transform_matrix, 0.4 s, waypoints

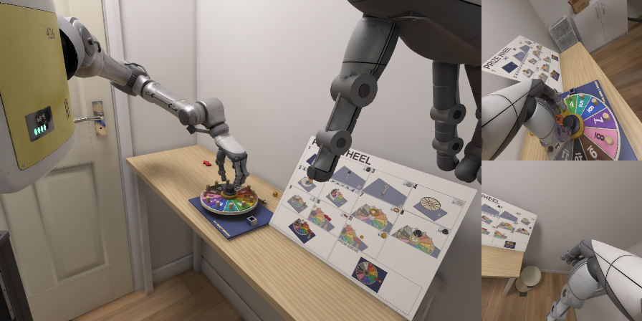R 514 -333 438, 0 0 -100, 100 0 0, 104, tips 9 -10 133, 25 112 135, 7 113 135, -11 113 131. L 480 319 104, -1 0 -100, -70 72 1, 34, tips 15 -26 133, 25 -77 135, 7 -77 136, -11 -44 71. Base. Camera 359 -524 519, 17 91 -38, 99 -16 5
right matrix: 0.000 1.000 -0.003 0.514 1.000 0.000 0.002 -0.333 0.002 -0.003 -1.000 0.438; gripper: 0.104; thumb: 0.009 -0.010 0.133; index: 0.025 0.112 0.135; middle: 0.007 0.113 0.135; ring: -0.011 0.113 0.131
left matrix: -0.715 -0.699 -0.009 0.480 -0.699 0.715 0.004 0.319 0.004 0.009 -1.000 0.104; gripper: 0.034; thumb: 0.015 -0.026 0.133; index: 0.025 -0.077 0.135; middle: 0.007 -0.077 0.136; ring: -0.011 -0.044 0.071
base: 0.000 0.000 0.000

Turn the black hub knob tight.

right matrix: 0.000 1.000 -0.001 0.515 1.000 0.000 0.001 -0.333 0.001 -0.001 -1.000 0.438
left matrix: -0.609 -0.793 0.001 0.481 -0.793 0.609 -0.001 0.318 0.000 -0.001 -1.000 0.091; gripper: 0.037; thumb: 0.014 -0.024 0.134; middle: 0.007 -0.078 0.136; ring: -0.011 -0.043 0.071
